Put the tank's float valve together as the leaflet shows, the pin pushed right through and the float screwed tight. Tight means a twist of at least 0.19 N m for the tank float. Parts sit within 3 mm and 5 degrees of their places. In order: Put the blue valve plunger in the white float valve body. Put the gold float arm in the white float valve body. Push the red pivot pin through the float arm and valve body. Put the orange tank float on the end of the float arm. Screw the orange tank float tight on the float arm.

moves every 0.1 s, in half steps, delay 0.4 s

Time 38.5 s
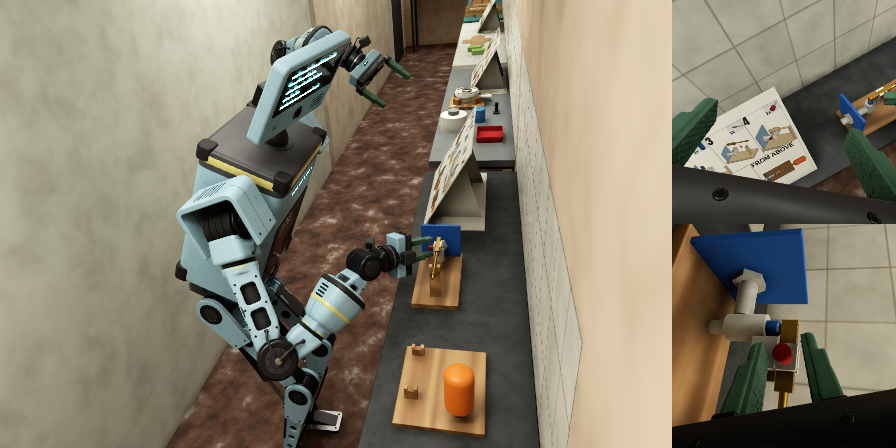C530 R539698541584520551507404526030e436720475 L529612615572556459432542440110e446594699

R463492468499500503505
R457488444494500510500
R461488421488500520508
R465488408484500526500
R468490401483500527506
R475490400482500530500
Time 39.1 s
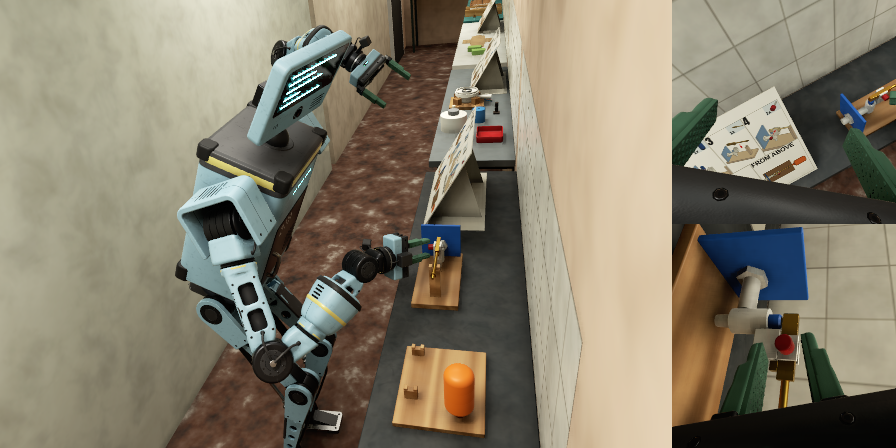C530 R534697536583522551509404527035e431717467 L530612615572556459432542440110e446594699

R479488400482500530507
R487488398482502530500
R494488395480502531508
R504486396480500531500
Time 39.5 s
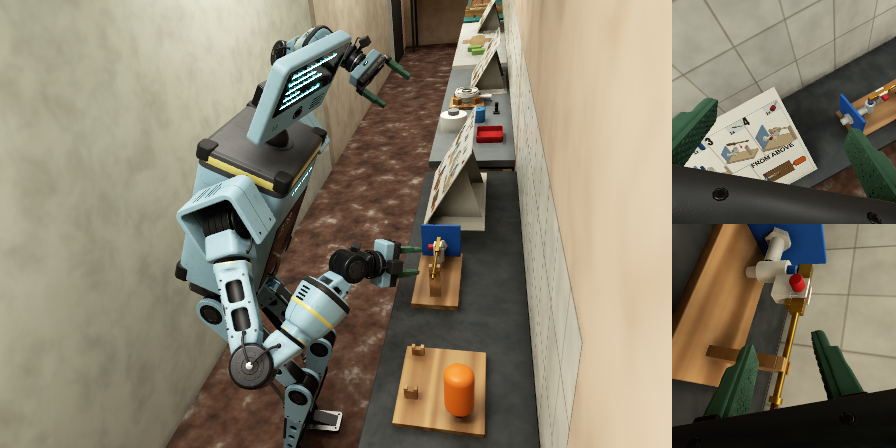C530 R526694516577543547527411537048e426698447 L530612615572556459432542440110e446594699

R510486395480500531507
R516486397481500533500
R517486399481500533507
R517484399480500531500
